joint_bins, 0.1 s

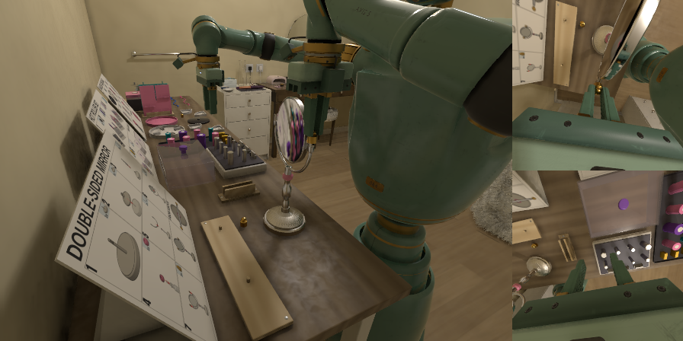R joints 115 65 -97 96 -123 119 -10, 492 -387 253, 0 0 -100, 3 -100 0, 45. L joints 104 17 -73 106 150 -135 -127, 406 28 299, 0 0 -100, -100 -1 0, 12. Torso joints 288. Camera 721 429 459, -39 -80 -45, -90 43 2

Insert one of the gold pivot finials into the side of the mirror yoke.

128 128 128 128 128 128 128 104 128 128 128 128 128 128 128 63 128
